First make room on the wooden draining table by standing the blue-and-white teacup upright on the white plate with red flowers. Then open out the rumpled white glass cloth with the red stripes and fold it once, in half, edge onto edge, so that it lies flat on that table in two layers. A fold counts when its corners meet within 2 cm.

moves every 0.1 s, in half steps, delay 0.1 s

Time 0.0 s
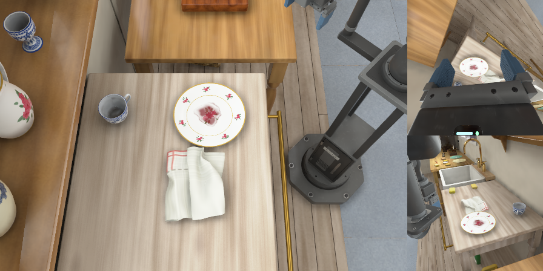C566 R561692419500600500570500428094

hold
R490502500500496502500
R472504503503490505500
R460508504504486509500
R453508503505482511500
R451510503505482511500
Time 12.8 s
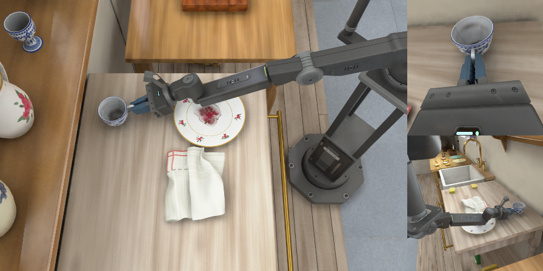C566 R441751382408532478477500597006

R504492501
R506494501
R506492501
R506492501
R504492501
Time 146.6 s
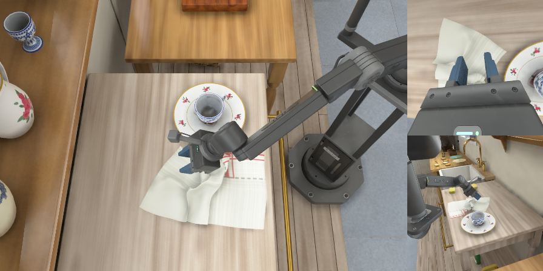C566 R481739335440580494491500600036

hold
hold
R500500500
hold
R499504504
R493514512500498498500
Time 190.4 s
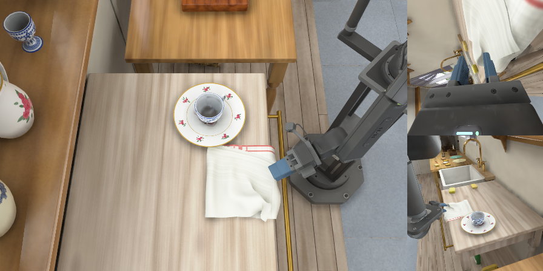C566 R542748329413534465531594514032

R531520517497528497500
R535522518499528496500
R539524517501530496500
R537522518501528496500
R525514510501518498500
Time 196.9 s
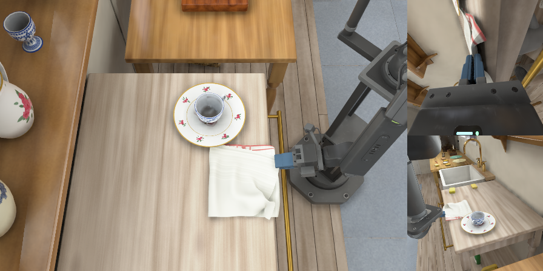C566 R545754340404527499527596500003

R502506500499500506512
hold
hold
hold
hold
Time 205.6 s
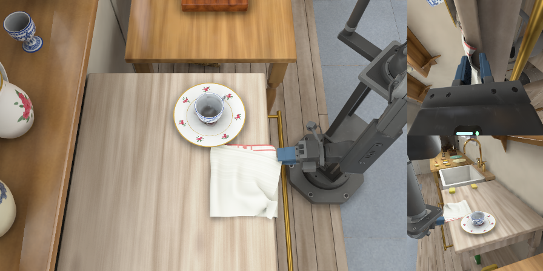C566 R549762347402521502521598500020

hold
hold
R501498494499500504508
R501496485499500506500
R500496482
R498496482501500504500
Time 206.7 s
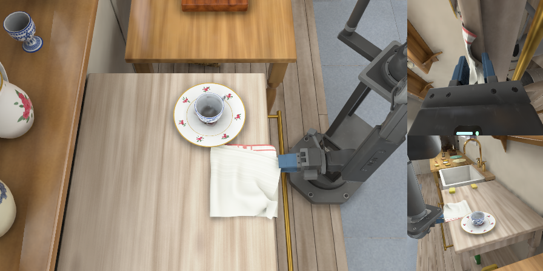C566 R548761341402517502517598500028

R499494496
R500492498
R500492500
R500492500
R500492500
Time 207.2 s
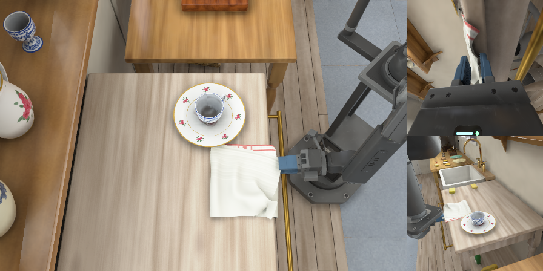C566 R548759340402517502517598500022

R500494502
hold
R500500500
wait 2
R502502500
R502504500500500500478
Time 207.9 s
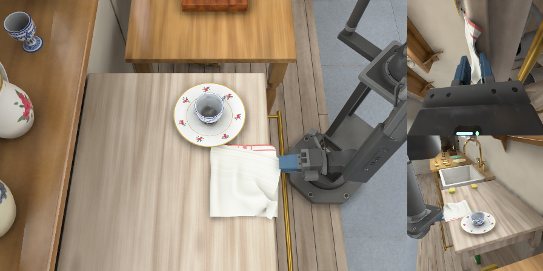C566 R548758340402517502517598500022

hold
hold
hold
hold
hold
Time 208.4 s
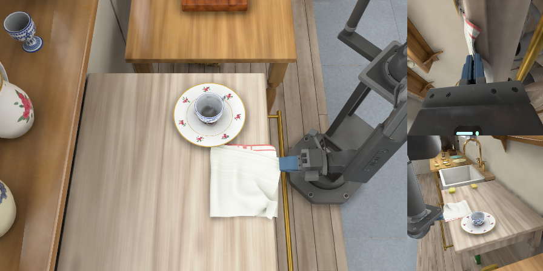C566 R549759340402517502517598500002

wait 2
R500494500500498498500
R499490502499498496500
R497486503499498496500
R497486503501496496500
R497484503501496494500
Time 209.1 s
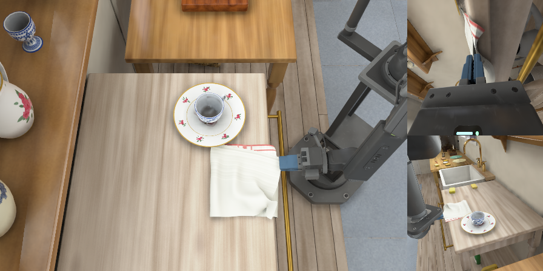C566 R548757340402519500519598500002

R497484503501498494500
R497484503501498494500
R497484503501496494500
R497484503
R497488503500498498500
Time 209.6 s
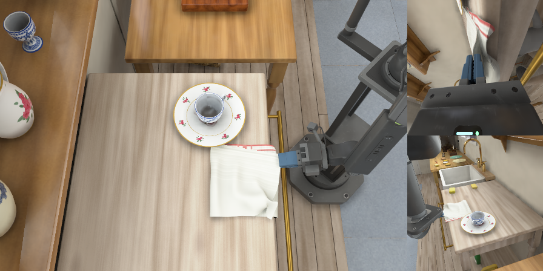C566 R547753341403525497525597501002

R498494500
R500498500500500498500
hold
hold
hold
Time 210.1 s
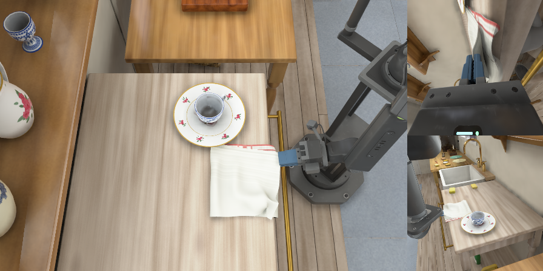C566 R547751341404526496526597501002

R499494502501498496500
R497486503500496492500
R495482505500496492500
R498484507500496492500
R498486507502494491500
R498486507500494492500
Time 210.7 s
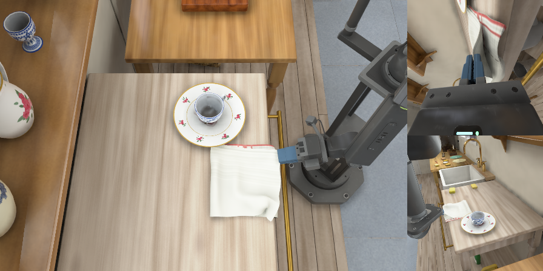C566 R546748342405532494531595502002

R498488507500496492500
R497488505501496494500
R498490507501494494500
R498492509501494494500
R498492509501494494500
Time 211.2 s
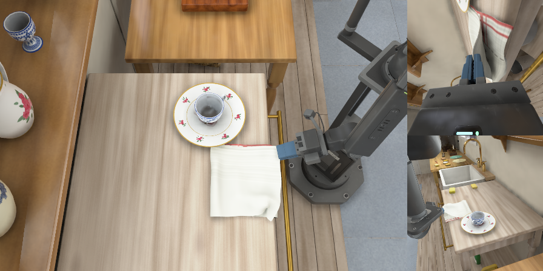C566 R546745344408538489538593504002

R498492509501494494500
R500492510501494494500
R501494512503494495500
R501494512501494496500
R503496512501492496500
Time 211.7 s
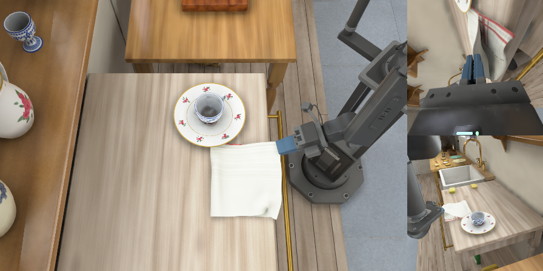C566 R545743346411543485542590507002

R503496514501492496500
R503496514501494498500
R502498508500496498500
R500500502
R500500500500500500500
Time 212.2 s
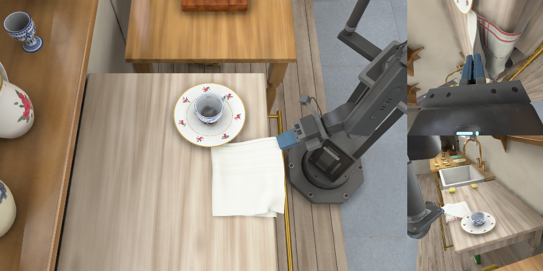C566 R546742349413545480544589510002

hold
R500500500
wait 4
R503506503500498502500
R505512505499496502500
R506516507499496504500
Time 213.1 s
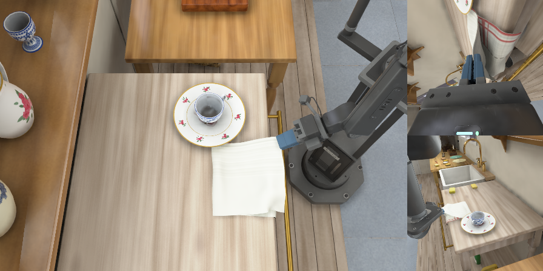C566 R546743350413545479543589511002

R506516507499496506500
R508516506499496506500
R507516504498498507500
R505518505498500507500
R507520504498500509500
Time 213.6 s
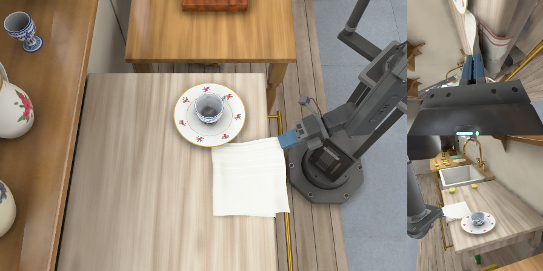C566 R548747351411539476538592510002

R507520502498500511500
R506520501497500511500
R506520501496500509500
R507520502498500509500
R504518501498500511500
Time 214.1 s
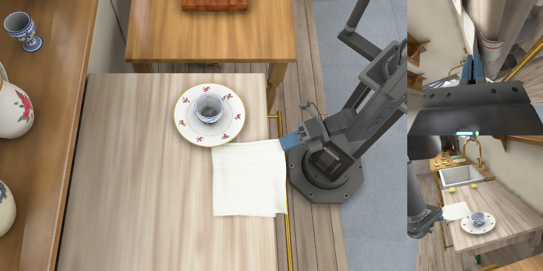C566 R550752352408531475530595508002

R504516499498500511500
R504514499496500509500
R504514501498500509500
R502514501498500509500
R502514500498500507500
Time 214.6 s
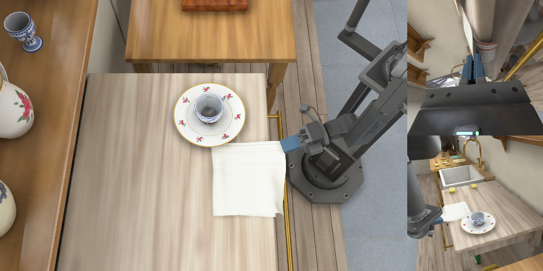C566 R551756352406522474522597506002

R502512500498500507500
R502510500499500506500
R500506500499500504500
R500502500
hold
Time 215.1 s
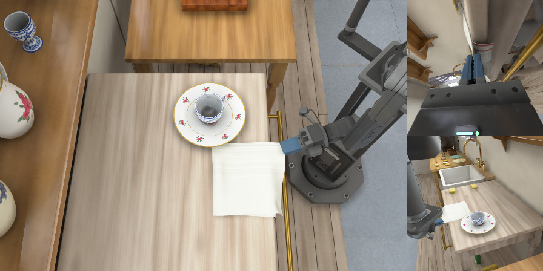C566 R551759352405517474517599504002

hold
R500500500500500500532
hold
hold
hold
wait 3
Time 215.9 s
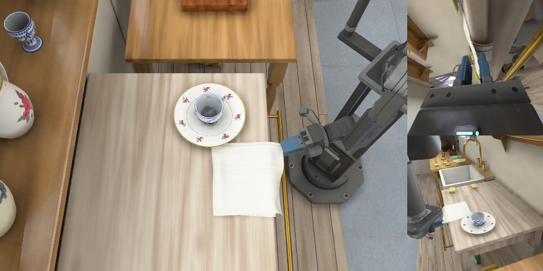C566 R551759352405517474517599504022

hold
hold
hold
R509498502
R520496506
R527494508
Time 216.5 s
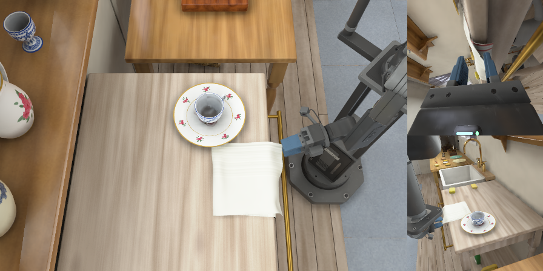C566 R552758352405517474517599504034

R527490508500500498500
R517482502500500492500
R503474495501500487500
R496472493502498483500
R494474493500498482500
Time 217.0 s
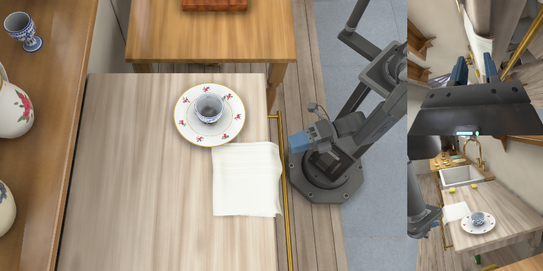C566 R557754353406523474523597505034

R496480493500498482500
R498482492500496484500
R498486492502494483500
R496488493502494483500
R491486490500492484500
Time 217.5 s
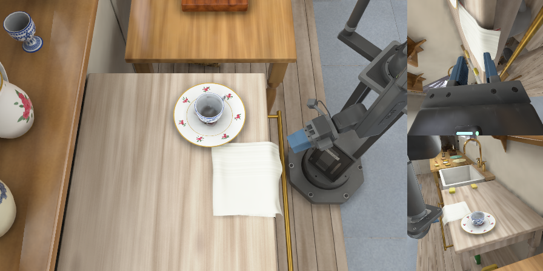C566 R556749351412539471538592507034

R485482487501490485500
R480478484501488487500
R477476483502488489500
R476478485504486491500
R476482487506484490500
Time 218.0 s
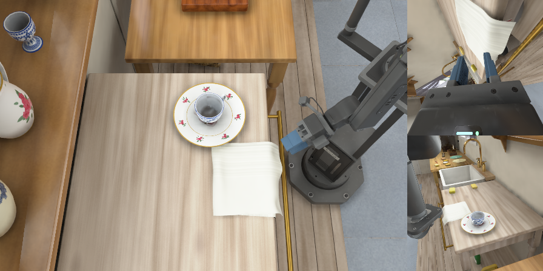C566 R551744347421549463548587512034

R481492488508484490500
R483500488510482489500
R483502488512480491500
R480500486512480491500
R478498487512480491500
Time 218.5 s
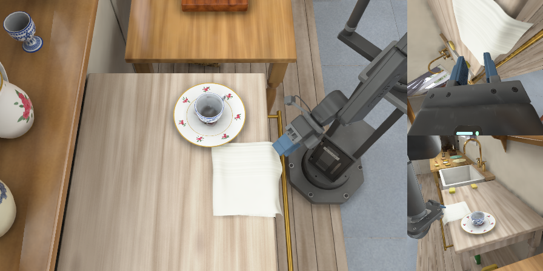C566 R546743344433559456552580528034

R476496487513480493500
R474494488514480497500
R477494489516480496516
R478494487518480498500
R478492487520480499531
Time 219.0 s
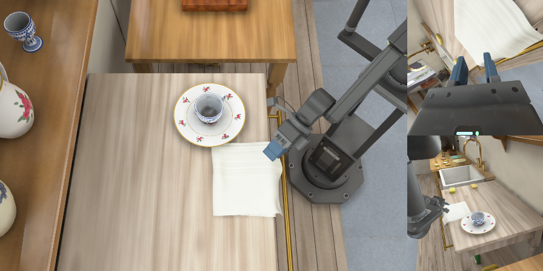C566 R540741340444569453550573548035

R482494484523480501500
R484496483525480502532
R481498482528480504500
R480500484528482506528
R480506484528482506500
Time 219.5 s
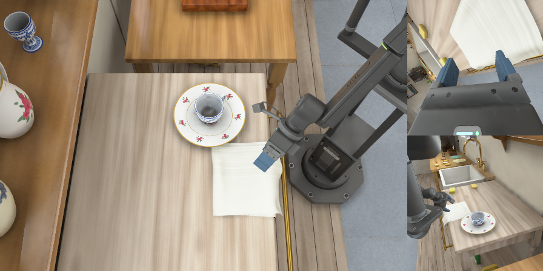C566 R534740336451578461538560571080

R478508487529484508500
R475510490529486509500
R475510492530488513500
R476512493528490516500
R478510495528490514500
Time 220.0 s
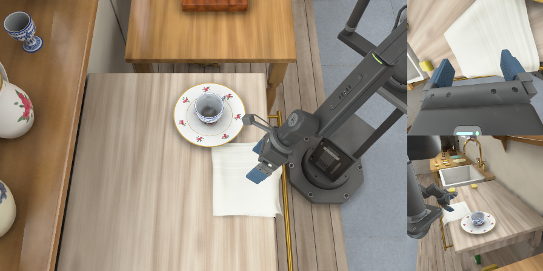C566 R528743333449583476523540589094

R478510495526490514500
R480512494526488514500
R482514494526490514500
R484514494524490513500
R486516493522490513500
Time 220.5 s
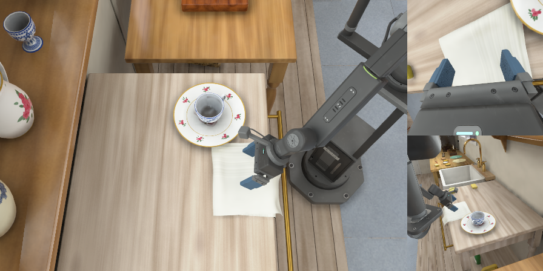C566 R523747332439579492509517598094

R490520494521490511500
R494524493521492511500
R495526495521492509500
R497516497
R500504498504498501500
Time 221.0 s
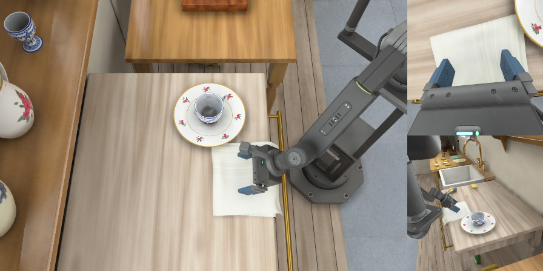C566 R521752330433575501502501600094

hold
hold
R500504500
R498508500
R498510500
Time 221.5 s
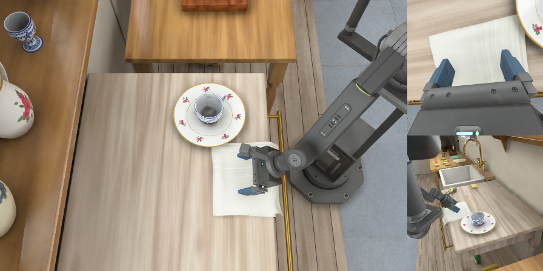C566 R521753330433575501501500600094

R500512500
R500512500
R500512500
R500510500
R500508500
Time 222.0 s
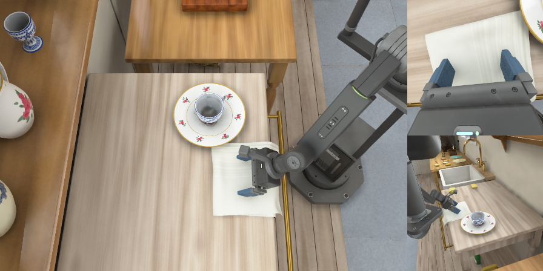C566 R521756330433575501501500600094

R500506502
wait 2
R500500500
hold
R498500499
R495500497
R495500495
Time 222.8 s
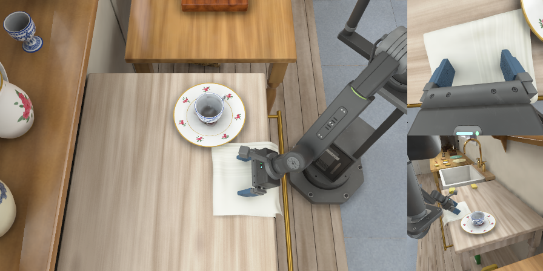C566 R521756330433575501501500600094

R492500494
R490500492
R490500492
R490500492
R490500492
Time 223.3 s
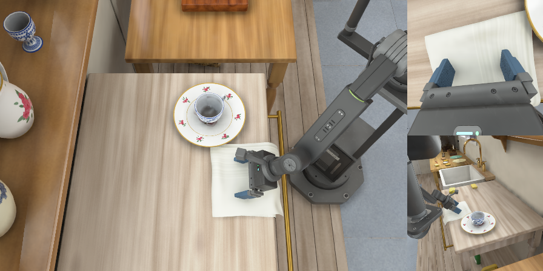C566 R519756329433575501501500600094

R490500492
R490500494
R490500494
R490500494
R492500494
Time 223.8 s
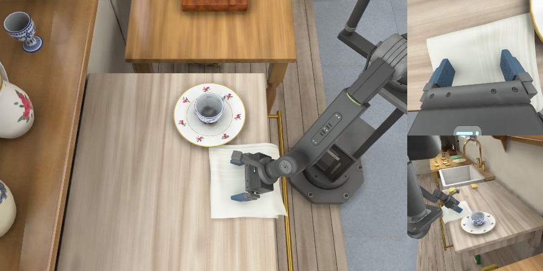C566 R516756327433575501501500600094

R492500494
hold
R498500499
hold
hold
hold
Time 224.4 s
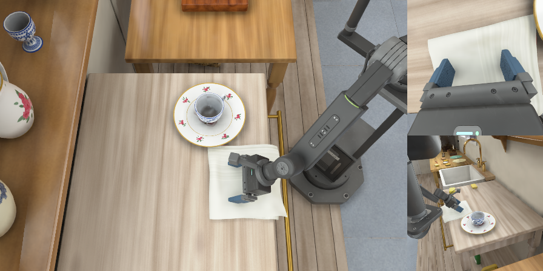C566 R514756326433575501501500600094

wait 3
R498502500
R496504499
R493502498
R493502496
R492502494
R490502494
R488502495
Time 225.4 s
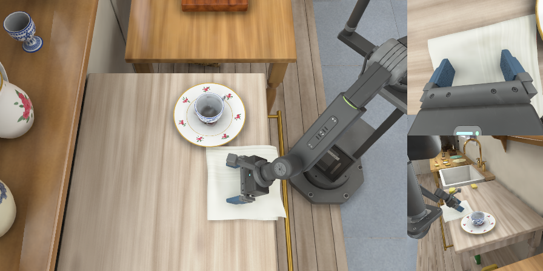C566 R513757325433575501501500600094

R488502495
R488502495
R488502495
R488502495
R488502495
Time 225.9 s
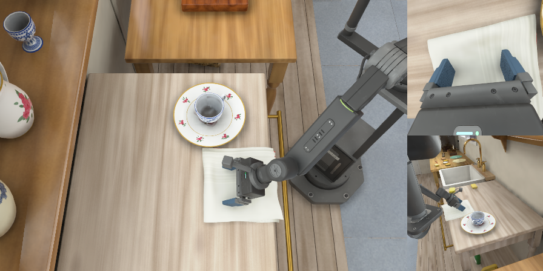C566 R510757324433575501501500600094

R488502495
R489502497
R491502498
hold
hold
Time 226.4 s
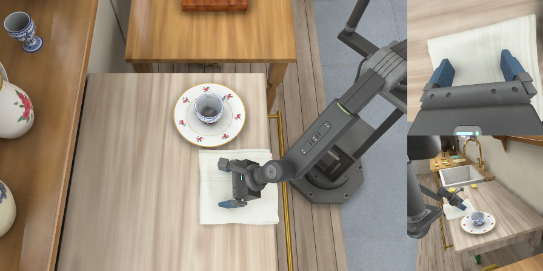C566 R508757322433575501501500600094

hold
R496502499
R491502498
R489502498
R489502498
R489502497
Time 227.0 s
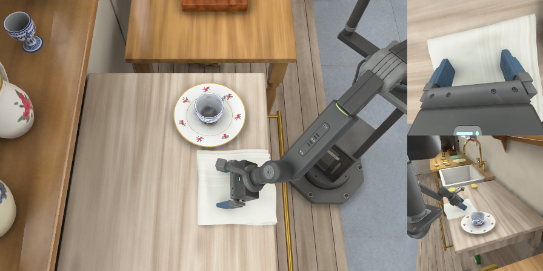C566 R506757322433575501501500600094

R487502497
R487502497
R485502497
R485502496
R485502497
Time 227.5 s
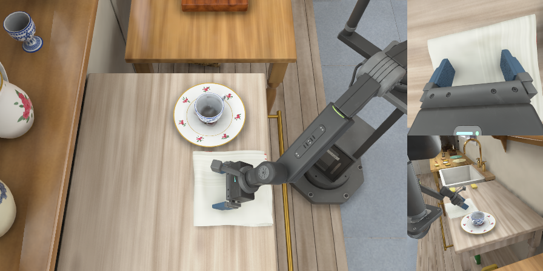C566 R503757321433575501501500600094

R487502497
R487502497
R487502497
R487502499
R489502498
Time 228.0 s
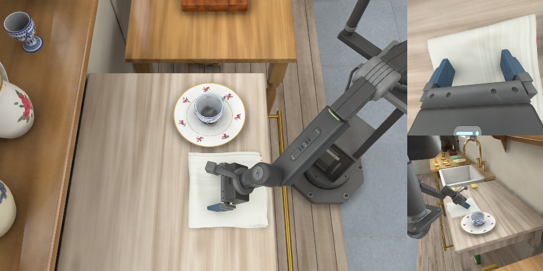C566 R500757320433575501501500600094

R491502498
R494502499
hold
hold
hold
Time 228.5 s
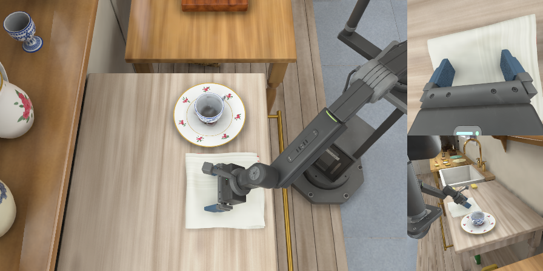C566 R498757320433575501501500600094

R498498500
R498492500
R500486500
R500482500
R502480501
R502478501
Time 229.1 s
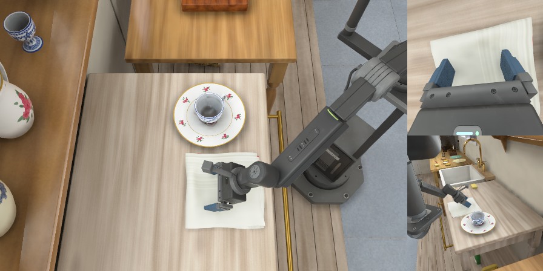C566 R498754320433575501501500600094

R506476501500500502500
R510474500
R516468500501500504500
R523466501499500504500
R527466502499500506500
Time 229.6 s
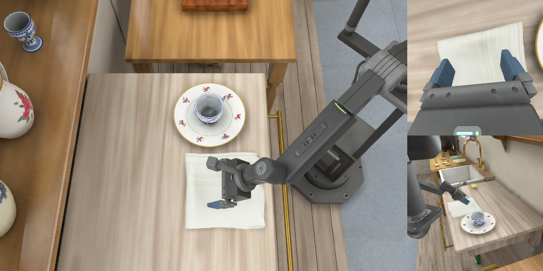C566 R501746320432573501501500600094

R529466501499500506500
R533468500501500506500
R533470502501500504500
R536474504499500504500
R538478503499500506500
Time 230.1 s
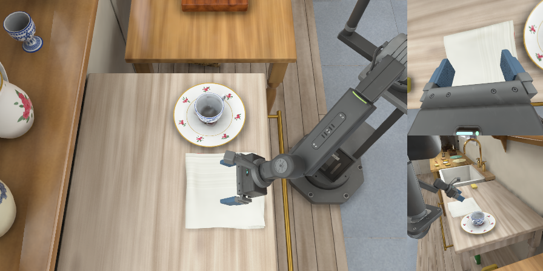C566 R509738320428570501501500600094

R544480502
R546480503501500504500
R550478504499500506500
R554480503499502506500
R559482504499502506500
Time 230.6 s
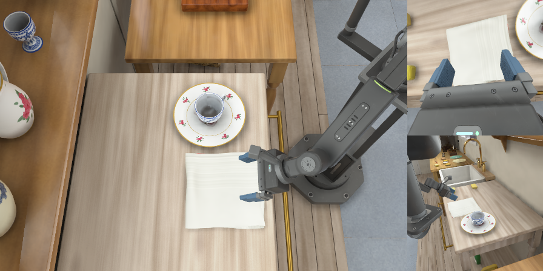C566 R522732321424565501501500600094

R563482505501500506500
R567484506501500506500
R571486504501500506500
R573486505499500506500
R576488506499500506500
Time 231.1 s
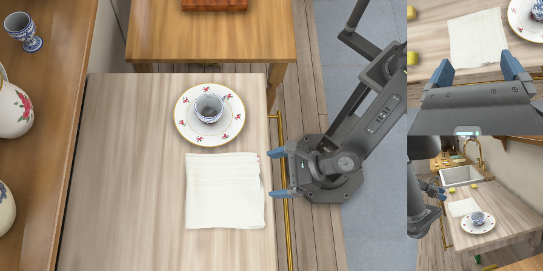C566 R539728322421561501501500600094

R580490506501500506500
R578492506501500506500
R550494504
R519498502
hold
